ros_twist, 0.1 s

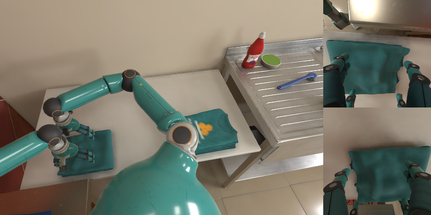R 500 14 65, 1 1 -100, -57 -82 -1, 125, tips 0 -72 146, 12 71 147, -12 70 147. L 403 78 67, 1 0 -100, 57 82 1, 126, tips 0 72 146, 12 -71 147, -12 -71 147. Base. Camera -64 35 842, 42 -43 -80, -72 -70 0

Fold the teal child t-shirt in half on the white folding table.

right_twist: {linear: {x: -0.044, y: -0.080, z: 0.075}, angular: {x: 0.06, y: -0.09, z: 0.00}}
right_gripper: {position: 0.112}
right_thumb: {thumb_x: 0.000, thumb_y: 0.031, thumb_z: -0.008}
right_index: {index_x: 0.000, index_y: -0.019, index_z: -0.002}
right_middle: {middle_x: 0.000, middle_y: -0.027, middle_z: -0.002}
left_twist: {linear: {x: -0.047, y: -0.070, z: 0.077}, angular: {x: 0.08, y: -0.09, z: -0.02}}
left_gripper: {position: 0.115}
left_thumb: {thumb_x: 0.000, thumb_y: -0.031, thumb_z: 0.002}
left_index: {index_x: 0.000, index_y: 0.029, index_z: -0.001}
left_middle: {middle_x: 0.000, middle_y: 0.027, middle_z: 0.000}
cmd_vel: {linear: {x: 0.000, y: 0.000}, angular: {z: 0.00}}
